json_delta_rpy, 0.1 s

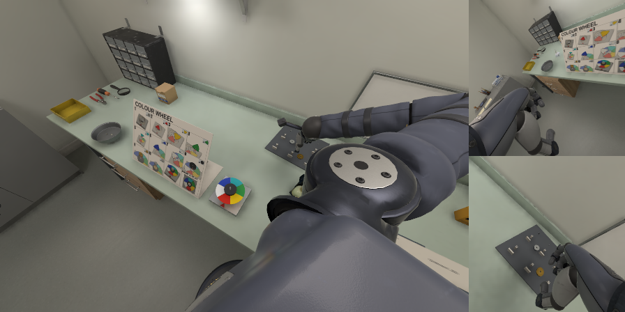R 262 -600 137, 0 0 -100, 37 -93 0, 23, tips 16 21 106, 16 73 108, 6 44 74, -10 41 66, -21 39 59. L 511 221 337, 0 0 -100, -92 39 0, 31, tips 16 -15 107, 16 -79 108, 6 -44 74, -10 -40 66, -21 -39 59. Head -45 52. Camera 103 -53 702, 44 -43 -79, -71 -71 0

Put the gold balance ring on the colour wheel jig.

{"right": {"position": {"x": -3.4, "y": -15.1, "z": -16.3}}, "left": {"grip": 0.33}}
